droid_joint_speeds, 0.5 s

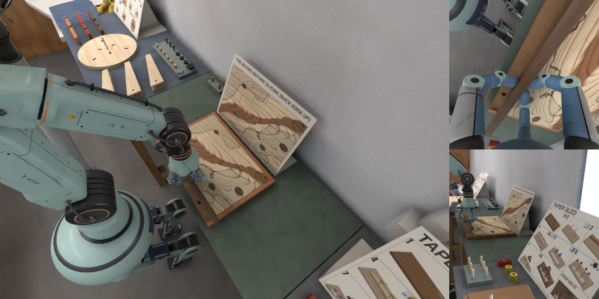R joints 5 -20 139 -1 48 -11, 236 -27 52, 1 -4 -100, 99 13 0, 17, tips 0 -20 132, 12 8 132, -12 8 131. Torso joints 139. Base. Camera 209 -352 693, 23 49 -84, 90 -44 0

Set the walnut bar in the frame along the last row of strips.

[-0.18, -0.04, 0.10, -0.06, -0.06, 0.20, 0.99, 0.000, 0.000, 0.000, 0.000, 0.000, 0.000, 0.000, 0.000, 0.000, 0.000, 0.000, 0.000, 0.000]
